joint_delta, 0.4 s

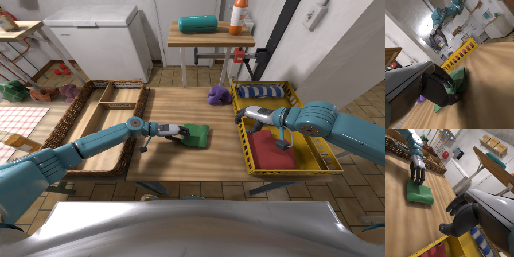R joints 36 69 -48 132 50 -45 22, 413 -203 153, 13 11 -98, 76 63 18, 35, tips 15 22 124, 21 72 125, 4 72 125. L joints 42 38 -69 85 126 -34 -88, 427 48 25, 7 -50 -86, -12 85 -51, 27, tips 15 -26 124, 21 -68 125, 4 -68 126. Torso joints 340. Base. Head 0 57. Camera 127 0 582, 54 0 -84, 0 -100 0

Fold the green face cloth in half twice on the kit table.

R500500500500500500500499t500501500i500500500m500499500 L503499497504496504507478t501483496i500511498m500506498 B500500500
